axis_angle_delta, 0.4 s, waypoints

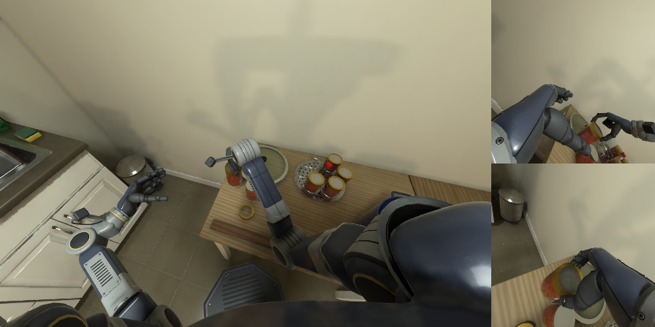R 514 -65 194, -1 -1 -100, 100 9 -1, 63, tips 16 8 124, 24 86 125, 6 85 126, -10 43 56, -22 42 51. L 453 194 255, 17 -98 -7, -98 -17 0, 96, tips 15 12 123, 21 -106 124, 4 -106 125, -12 -107 121, -27 -103 103. Base. Camera 106 -17 743, 60 -14 -79, -23 -97 0

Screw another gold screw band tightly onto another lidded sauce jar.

right position: 0.3 -1.5 2.2; rotation: 0.01 0.00 1.00 50.6; gripper: 4.8; thumb: 0.2 3.6 -0.7; index: -0.2 -1.9 -0.2; middle: 0.0 -1.6 -0.3; ring: 0.0 -0.1 0.0; little: 0.0 0.0 0.0
left position: 0.8 -2.5 -0.7; rotation: 0.00 0.06 -1.00 1.0; thumb: 0.0 0.0 0.0; index: 0.0 0.1 0.0; middle: 0.0 0.1 0.0; ring: 0.0 0.0 0.0; little: 0.0 -0.1 -0.1
base: 0.0 0.0 0.0
